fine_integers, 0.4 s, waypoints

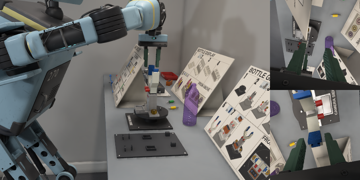R 508 7 240, 0 -4 -100, -98 -21 1, 36. L 501 212 364, 7 -37 -93, 98 19 0, 33. Base. Camera 527 -1025 425, -8 96 -28, 100 9 3
50809,680,24010,24225,-19568,343,3598,50057,21196,36408,18000,21781,-3485,3350,0,0,0

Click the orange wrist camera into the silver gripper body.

51074,-1789,27496,24322,-19646,302,3598,50094,21149,36451,18000,21781,-3487,3349,17,13,-1
